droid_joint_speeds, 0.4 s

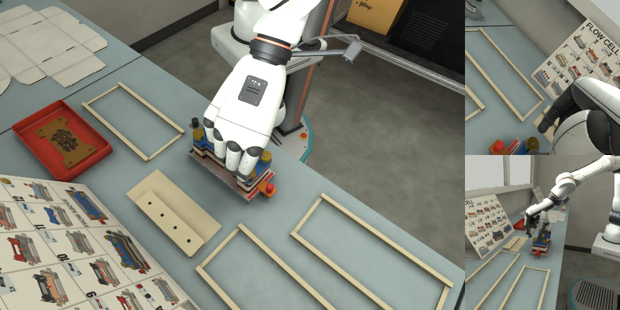R joints -58 15 98 -38 42 33, 443 529 119, 0 -1 -100, 85 52 0, 17, tips 21 40 176, 21 94 178, 9 62 105, -14 57 94, -30 55 84. Torso joints 428. Base. Camera 633 753 561, -32 -48 -82, -85 53 2

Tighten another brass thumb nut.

[0.00, 0.04, 0.06, -0.02, -0.11, 0.10, 0.88, 0.000, 0.000, 0.000, 0.000, 0.000, 0.000, 0.000, 0.000, 0.000, 0.000, 0.000, 0.000, 0.000, 0.000, 0.000, 0.000, 0.000, 0.000, 0.000]
